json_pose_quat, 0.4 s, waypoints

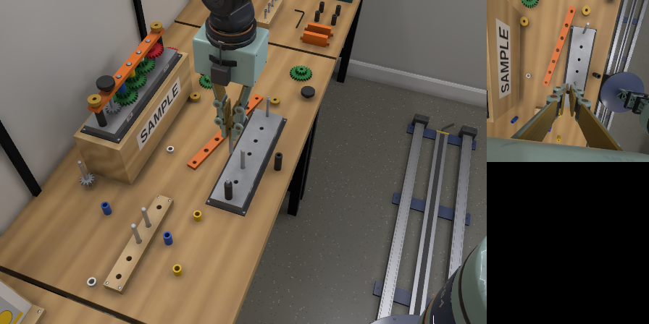R 644 -180 146, 1 2 -100, -100 0 -1, 9. Camera 379 448 878, 22 -58 -78, -94 -35 0
{"arm": {"position": [0.644, -0.180, 0.146], "rotation": [0.011, -0.709, 0.705, 0.002], "gripper": 0.009}}

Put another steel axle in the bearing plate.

{"arm": {"position": [0.616, -0.223, 0.113], "rotation": [0.002, -0.709, 0.705, -0.001], "gripper": 0.000}}
